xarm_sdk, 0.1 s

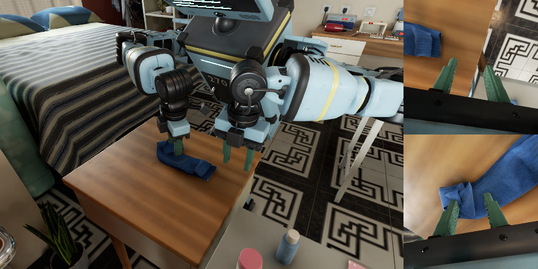R 496 73 194, -7 -14 -99, 42 90 -15, 42. L 479 277 239, 0 0 -100, -17 98 0, 44. Base. Camera 858 478 620, -63 -52 -58, -64 77 1
right.set_servo_cartesian([496.4, 72.6, 194.4, -171.1, -0.1, 155.1])
right.set_gripper_position(323)
left.set_servo_cartesian([478.9, 277.4, 238.8, -179.9, -0.2, -170.0])
left.set_gripper_position(343)
base.move(0.0, 0.0, 0.0)

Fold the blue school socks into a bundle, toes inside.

right.set_servo_cartesian([499.7, 80.0, 195.5, -173.5, -0.1, 155.1])
left.set_servo_cartesian([478.9, 277.3, 238.8, -180.0, -0.3, -170.0])
